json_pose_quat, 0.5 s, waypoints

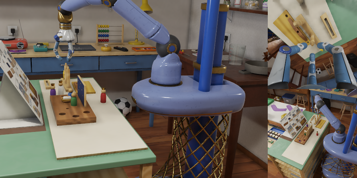R 483 -320 158, 0 0 -100, 41 -91 0, 33, tips 0 -25 146, 21 12 147, -21 12 146. Base. Camera 696 1396 521, -31 -90 -29, -95 31 4
{"arm": {"position": [0.483, -0.320, 0.158], "rotation": [0.000, 0.977, 0.212, 0.001], "gripper": 0.033, "thumb": [0.000, -0.025, 0.146], "index": [0.021, 0.012, 0.147], "middle": [-0.021, 0.012, 0.146]}, "base": [0.000, 0.000, 0.000]}

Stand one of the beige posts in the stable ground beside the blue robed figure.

{"arm": {"position": [0.484, -0.318, 0.093], "rotation": [0.003, 0.977, 0.213, 0.002], "gripper": 0.037, "thumb": [0.000, -0.027, 0.146], "index": [0.022, 0.013, 0.147], "middle": [-0.023, 0.013, 0.146]}}
